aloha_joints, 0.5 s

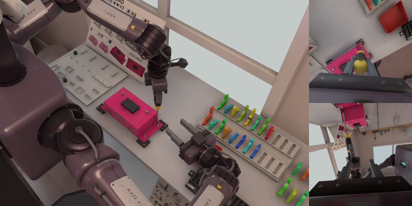R joints 86 100 -115 110 -10 70 54, 374 -269 237, 14 99 -6, -99 14 4, 50. L joints 113 -9 -110 77 -71 27 -40, 454 -112 199, 0 0 -100, -61 -79 0, 31. Torso joints 819. Base. Camera -76 -599 1038, 46 44 -77, 69 -73 0
[1.970, -0.166, -1.922, 1.349, -1.241, 0.470, -0.702, 0.28, 1.497, 1.744, -2.014, 1.926, -0.167, 1.219, 0.937, 0.46, 0.819, 0.000, 0.000, 0.000]

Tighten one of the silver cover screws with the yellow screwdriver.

[1.968, -0.166, -1.916, 1.356, -1.248, 0.465, 0.431, 0.00, 1.496, 1.742, -2.017, 1.924, -0.165, 1.219, 0.936, 0.46, 0.820, 0.000, 0.000, 0.000]
